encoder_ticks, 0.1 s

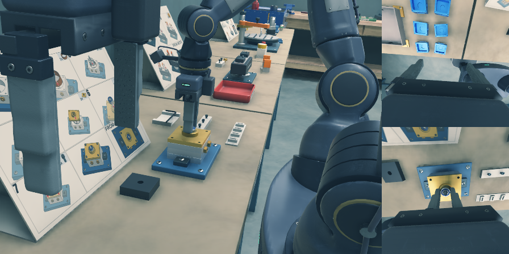R joints 1 19 15 119 -31 53 35, 372 -168 86, 0 0 -100, 1 -100 0, 25. L joints -9 -11 -19 97 -23 90 -11, 303 385 283, 0 0 -100, 0 -100 0, 110. Torso joints 530. Base. Camera 167 624 402, 23 -90 -36, -96 -27 7
2057,2266,2223,3398,1692,2646,2445,25,1949,1922,1827,3152,1782,3068,1921,110,530,0,0,2048

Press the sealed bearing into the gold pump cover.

2056,2267,2221,3399,1692,2645,2450,36,1949,1922,1827,3152,1782,3068,1921,110,530,0,0,2048
